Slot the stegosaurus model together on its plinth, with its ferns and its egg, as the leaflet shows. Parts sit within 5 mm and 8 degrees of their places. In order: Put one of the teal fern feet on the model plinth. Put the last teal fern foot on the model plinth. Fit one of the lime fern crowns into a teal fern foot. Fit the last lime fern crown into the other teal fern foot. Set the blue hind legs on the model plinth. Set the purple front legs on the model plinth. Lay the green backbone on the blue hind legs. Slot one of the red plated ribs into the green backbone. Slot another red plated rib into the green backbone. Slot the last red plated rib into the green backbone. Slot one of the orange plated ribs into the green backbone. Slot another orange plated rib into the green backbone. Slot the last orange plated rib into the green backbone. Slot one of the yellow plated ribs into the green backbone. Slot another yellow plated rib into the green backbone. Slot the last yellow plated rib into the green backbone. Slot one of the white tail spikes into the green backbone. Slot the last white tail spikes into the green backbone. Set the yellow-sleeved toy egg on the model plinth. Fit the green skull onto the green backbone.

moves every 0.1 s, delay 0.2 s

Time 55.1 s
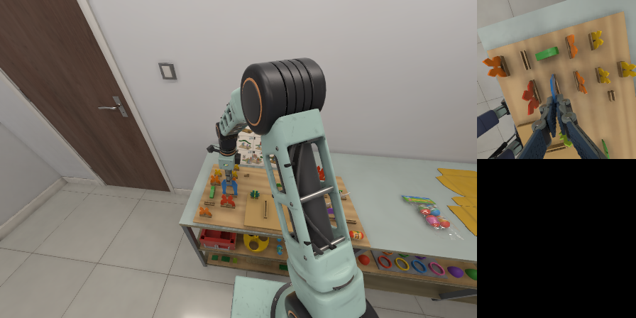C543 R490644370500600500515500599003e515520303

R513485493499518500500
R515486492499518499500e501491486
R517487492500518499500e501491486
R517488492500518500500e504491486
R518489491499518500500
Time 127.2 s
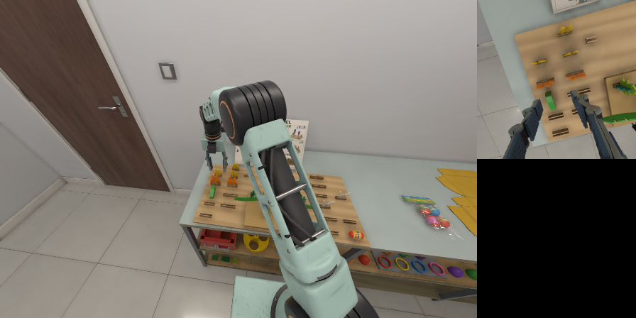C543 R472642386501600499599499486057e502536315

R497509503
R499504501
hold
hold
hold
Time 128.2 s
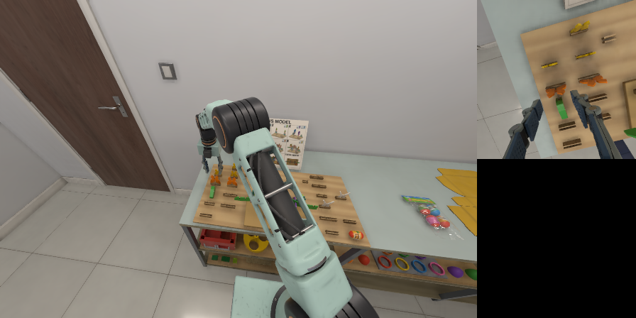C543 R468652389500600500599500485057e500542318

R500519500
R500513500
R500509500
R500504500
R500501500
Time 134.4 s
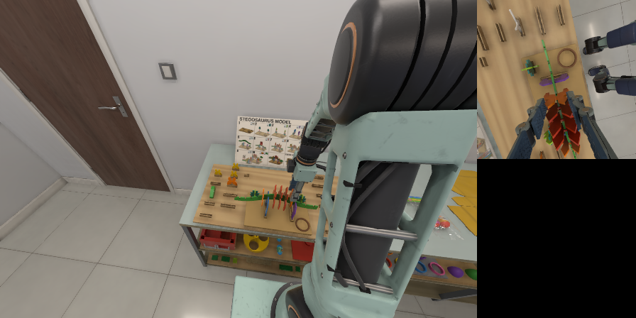C543 R556636344500600499487499401042e531507285

R500506500
R500505500
R500505500
R500505500
R500505499
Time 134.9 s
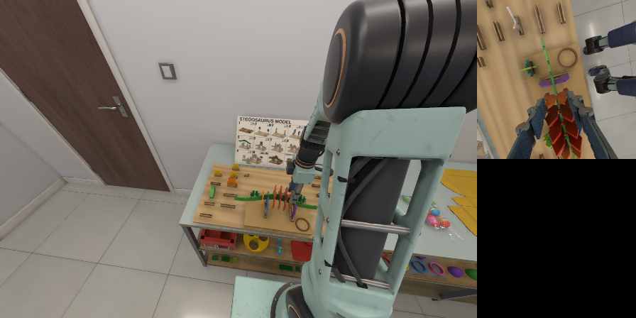C543 R556639344500600499486499401042e531508287

hold
R500501500
hold
hold
R500500500500500500514
R500500500500500500509
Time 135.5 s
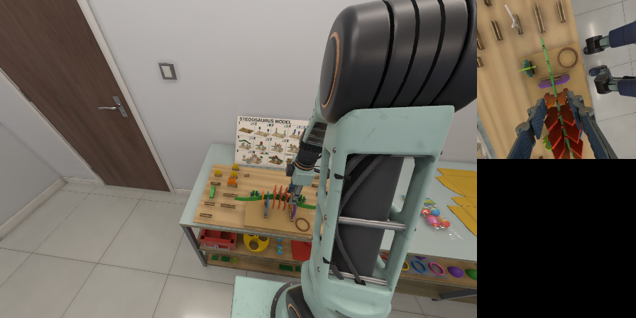C543 R556641344500600499487499401042e531509288

hold
hold
R500499500
R500494500
R500487500
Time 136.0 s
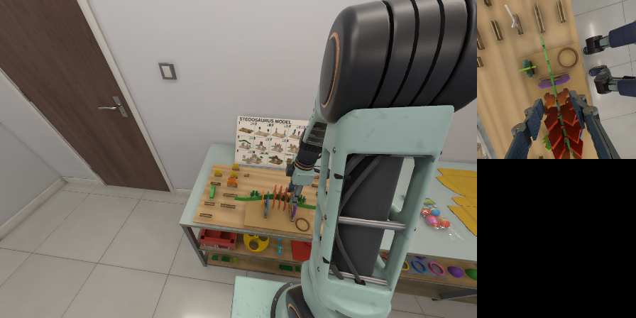C543 R556641344500600499487499401051e531509288

R500476500
R499468500
R498467501
R495473503499500500471
R485482510
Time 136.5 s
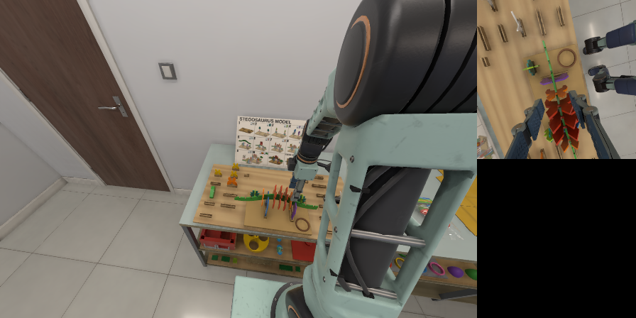C543 R555629344501600500487500401051e532505278

R474490517500500500500
R465497523
R459502526
R456506527500500501500
R457509527
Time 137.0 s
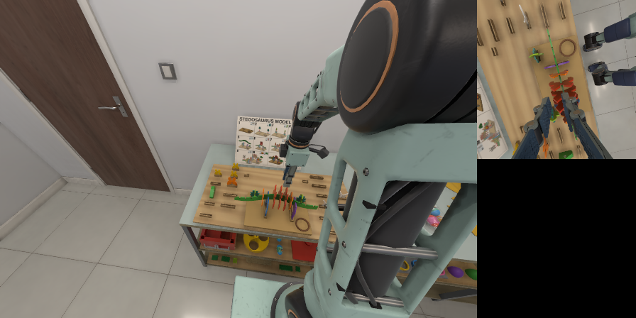C543 R543622353501600499486499401022e528506281

R458511527
R459513526
R459515526
R460516526
R459518526
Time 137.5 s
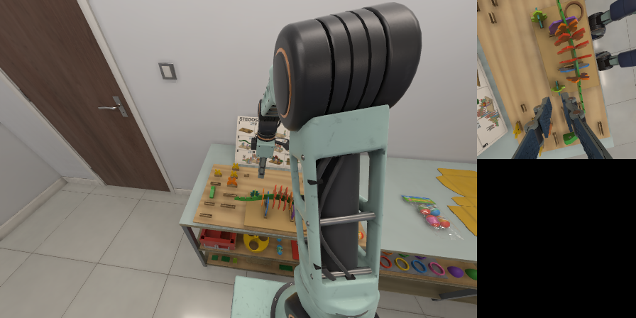C543 R520628367501600498486499401022e517514294

R460519525
R462521524502501501500
R465523522
R474523517
R481521513
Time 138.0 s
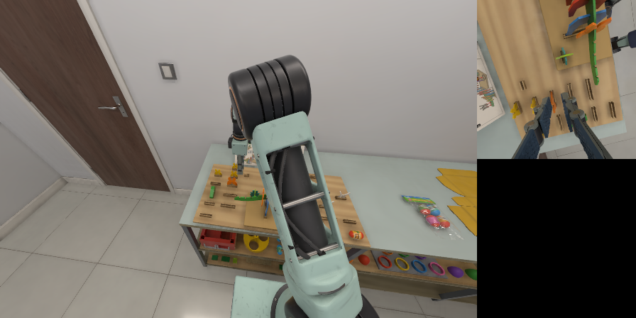C543 R499639381500600499486499401022e506526307

R489516508
R495512504
R499506501
hold
hold
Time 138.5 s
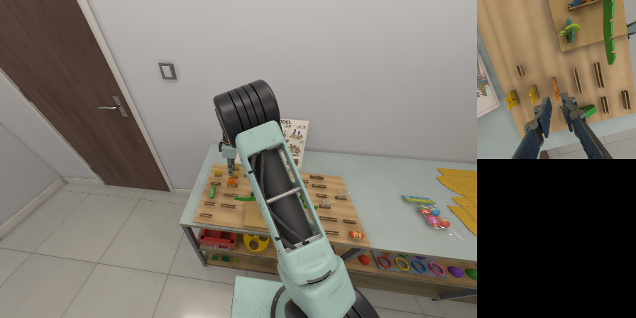C543 R491648386500600500485500401022e502532311

hold
R500507500
R500514501
R500520501
R499521500
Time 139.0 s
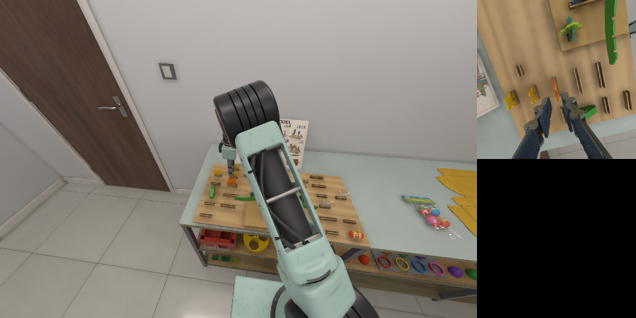C543 R491650386500600500485500401022e502534313

R499518499
R500512500
hold
hold
hold
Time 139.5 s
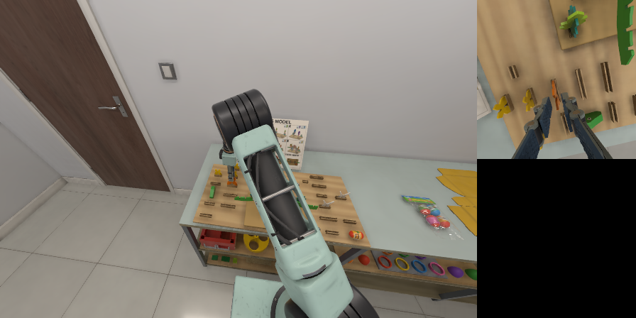C543 R491659386500600500485500401022e501537315

R500500500500500500478
hold
hold
hold
hold
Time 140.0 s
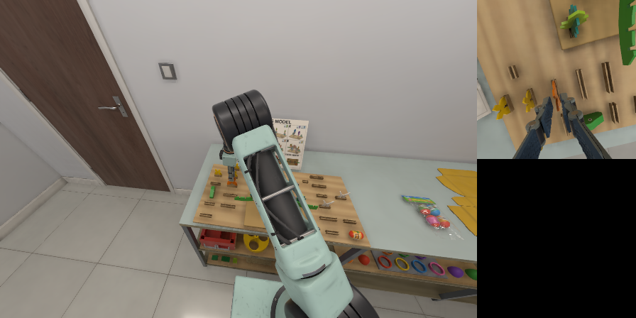C543 R491659386500600500486500401007e501537315

hold
R500496500
R500490500
R500479500
R501467499
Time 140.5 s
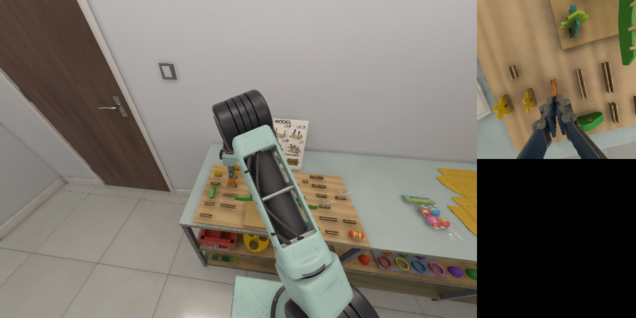C543 R491658386500600500485500401003e501536314

R505459496500497500500
R512455493499492500500
R520457490499487500500
R525461487499484500500
R527466485500482499500
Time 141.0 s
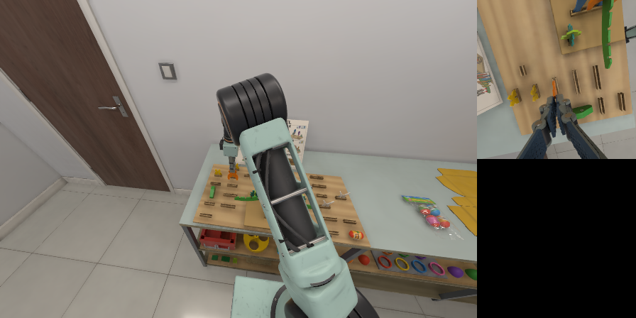C543 R495638384500600500494500400003e507525306

R528470484499482499500
R530473483499482499500
R532475482499482500500
R532478481499482500500
R532480482499482499500
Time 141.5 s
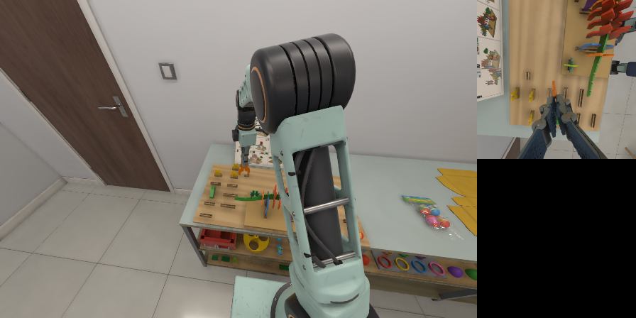C543 R510621375500600500527500404003e519513294

R533482482500482499500
R534484482500482499500
R534486481499482500500
R533489482499482500500
R533492482499482499500
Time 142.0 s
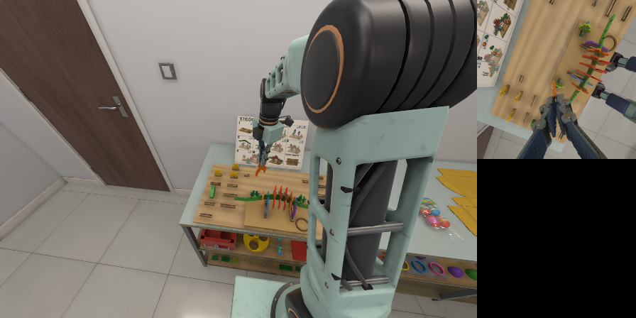C543 R528611365500600500558501418003e529507283

R534494481499482499500
R533497482499483499500
R532500482500482499500
R532504482500482499500
R531508483499482500500
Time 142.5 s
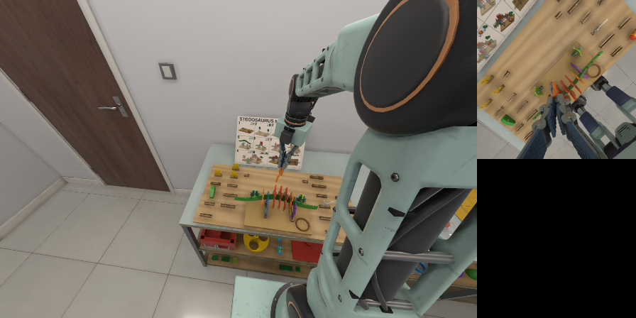C543 R546607355500600500582500442003e535504274

R530514483499482500500
R528520484500482499500
R526528486500483499500
R522537489500485499500
R515539492500489499500
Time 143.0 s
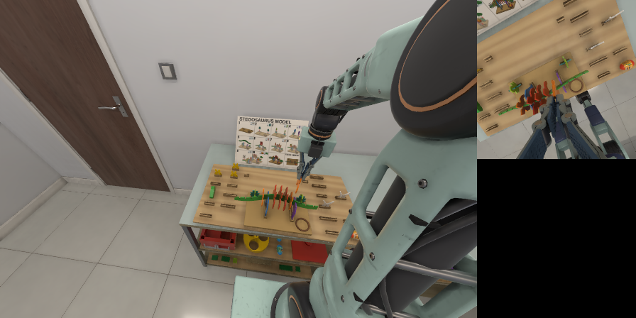C543 R562615346500600499596500473003e538504273

R509536495
R504527498
R501520499500500500500
R500510500e497503508
R500504500
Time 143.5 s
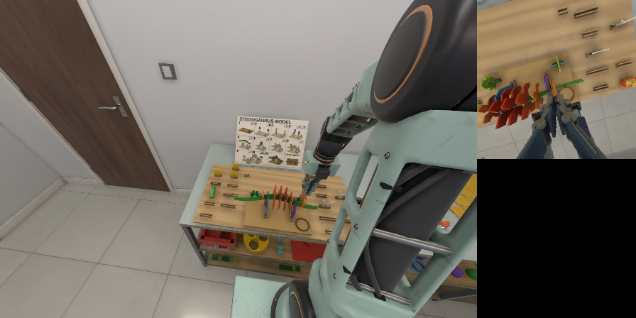C543 R568633342500600499599500485003e540506282

hold
hold
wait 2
R500501500
R500502501
R500504501500499500500
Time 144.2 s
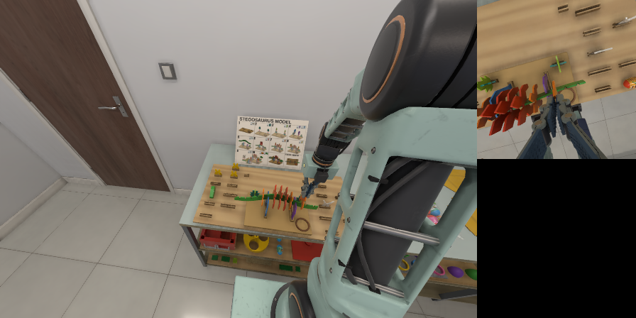C543 R568635342500600499599500486003e539507284

R500504500
R500505499
R500505500
R500505500
R499505500
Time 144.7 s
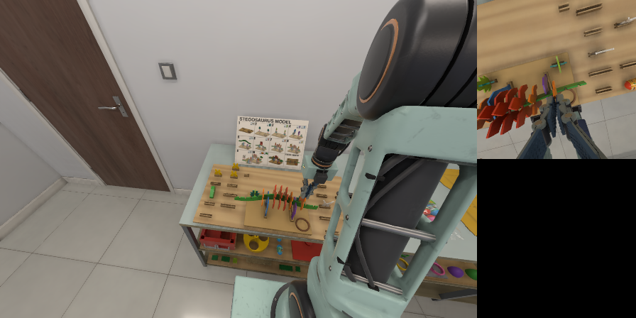C543 R568637343500600499599500486003e539507286

R499506500
R500506500
R500505500
R500505500
R500505500
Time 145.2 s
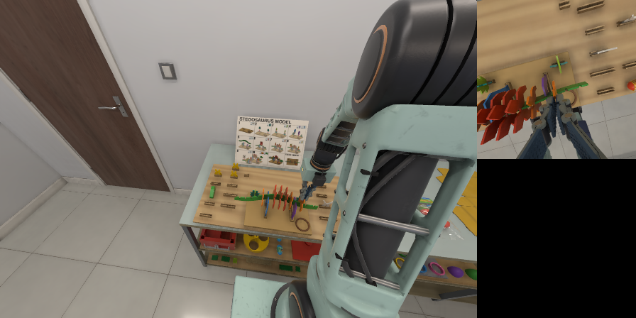C543 R568640342500600499599500486003e539508287

R500505500
R500505500
R500506500
R500506500
R500504500
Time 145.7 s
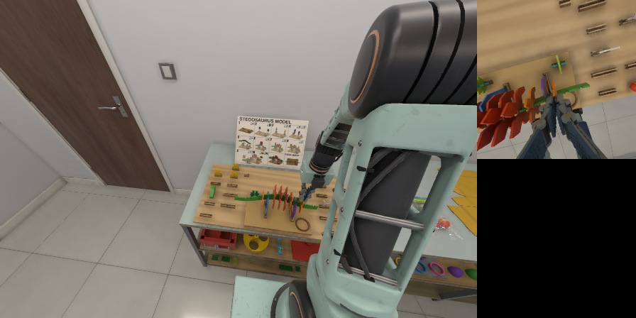C543 R568643343500600499599500486003e540509290

hold
hold
R500500500500500500514
R500500500500500500503
R500499500
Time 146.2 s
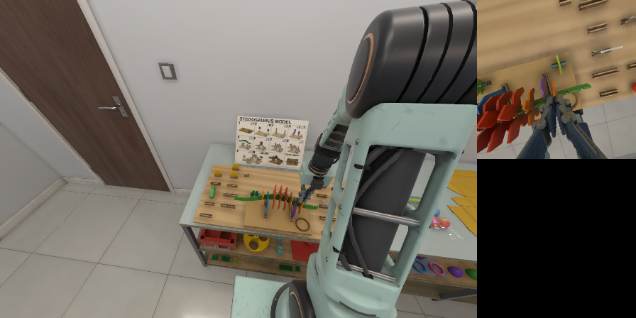C543 R567644342500600499599500486004e540510290

R500493500
R500486500
R498475501
R495467503500499500514
R486465509500494500500
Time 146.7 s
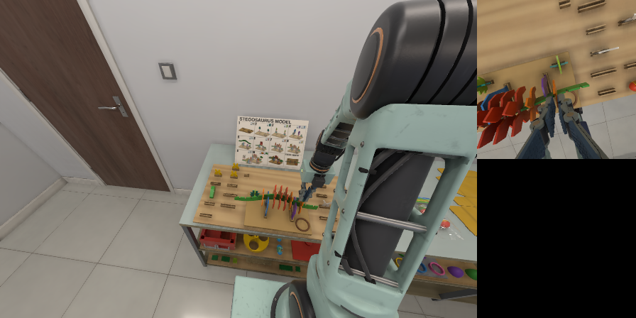C543 R567638343500600499599500486008e539508286

R478471514499488500500
R471479519499484500500
R467487521500483500500
R464493523500482500500
R462497524500482500500
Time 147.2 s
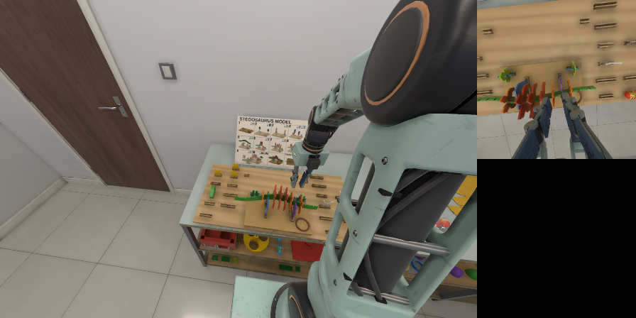C543 R555624351500600499600500508022e536506280

R460501525500482500500
R459503526501482500500
R458505526501482501500
R458507526500482501500
R458509526500482500500
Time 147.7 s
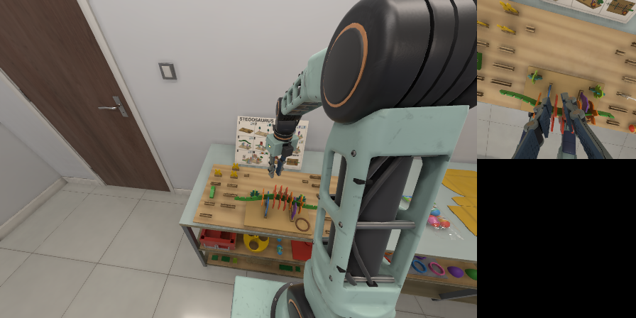C543 R534624364501600500591499541022e531509289

R457510527501482500500
R457512527501483501500
R457513527501483501500
R458514527501482501500
R458515527501482500500
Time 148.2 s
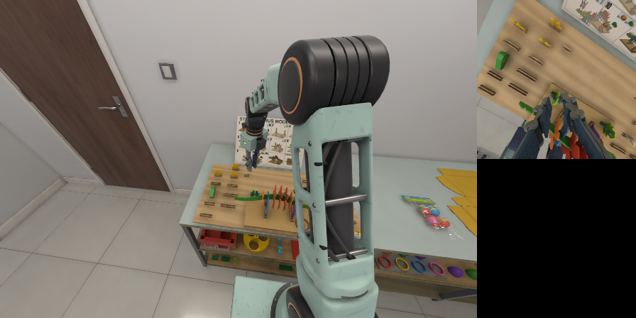C543 R511630379501600499573500569022e523518303

R459516526501482500500e481525525
R459518525501482501500e480528524
R460519525501482501500e482530524
R462519524501482500500
R465519523501483500500
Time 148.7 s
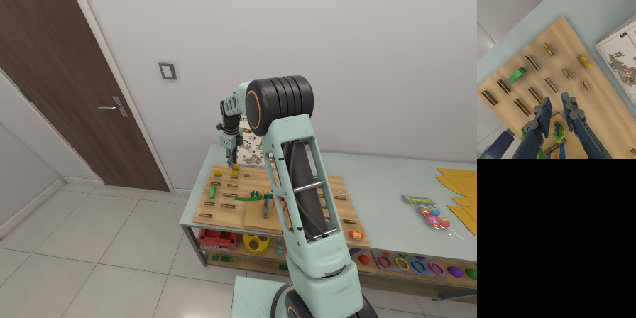C543 R489639393501600499545500589022e514533318

R466521522501482501500
R472520518501484501500
R478519514501488501500
R485515510501493501500
R492512505
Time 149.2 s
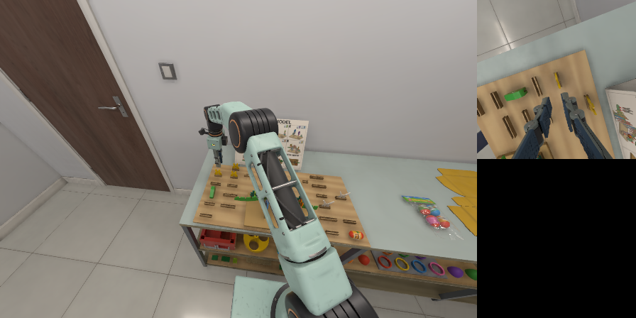C543 R472650404500600499517500599022e506553328

hold
R500501501501500500500
hold
R500500500
R500501500
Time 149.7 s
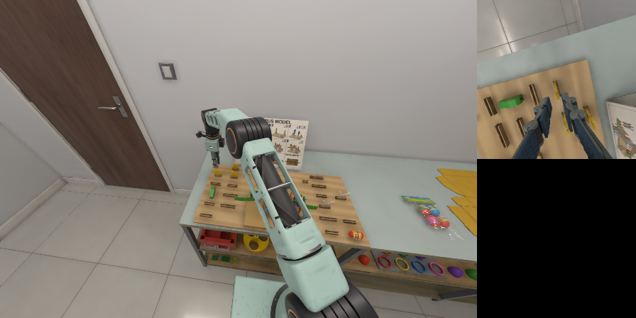C543 R470653405500600500514500599022e505556329

R500506500
R501512500
R501517501
R501519501
R500515500
R500510500
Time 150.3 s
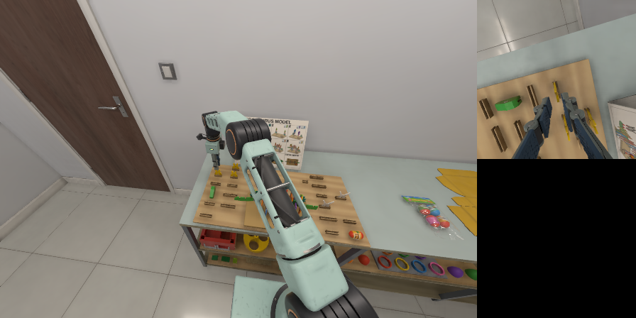C543 R470659405500600500514500599022e504559330

R500505500
hold
hold
R500499500500500500478
hold
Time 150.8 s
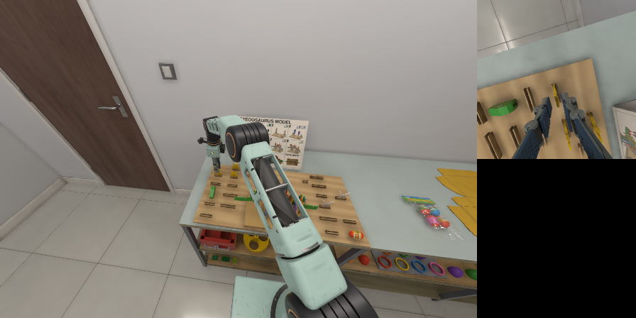C543 R471663405500600500514500599022e504560331

hold
hold
hold
hold
R500497500
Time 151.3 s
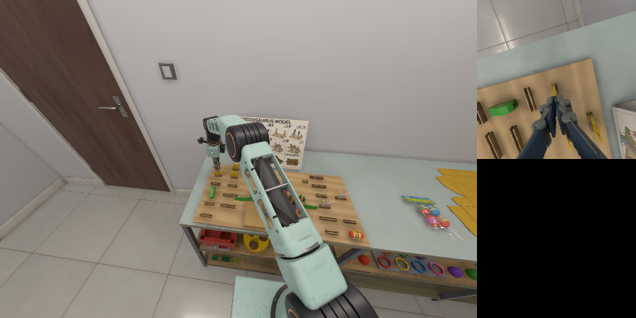C543 R471662405500600500514500599003e504560331

R500491500
R500483499
R502476497
R506474493500504500500
R510477488499511500500
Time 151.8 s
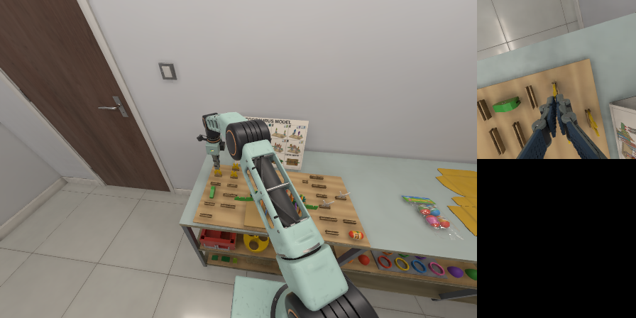C543 R471656405500600500514500599003e505556329

R512481484499516500500
R514483482499518500500
R516484481499518500500
R517485480499517500500
R517486478499518499500
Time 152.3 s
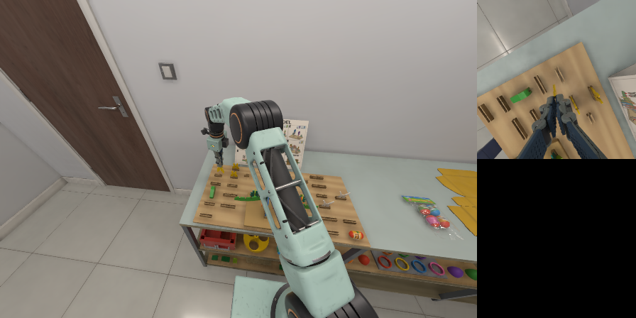C543 R478645396500600500541500591003e509541322

R518486477500518499500
R517487477499517500500
R519487477499518500500
R519488478499518500500
R518489477499518500500
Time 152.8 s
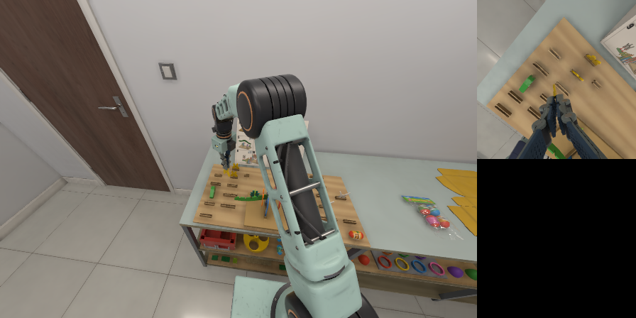C543 R487638384500600500569500572003e513527310

R519490476499517500500
R519490477499517499500
R518491477499518500500
R518492477499518500500
R518493477499517500500
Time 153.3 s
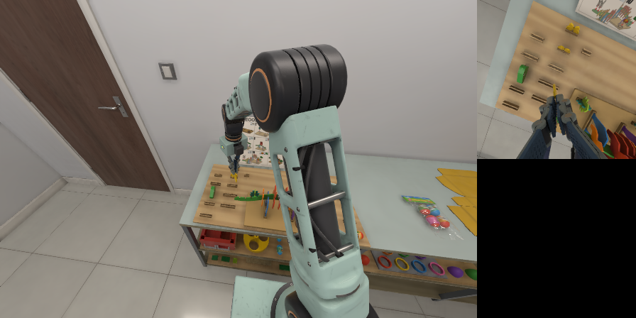C543 R497632371500600500589500545003e517517299

R518494478499517499500
R518496478499518499500
R518497479499518500500
R517499479500518500500
R515501481500517500500
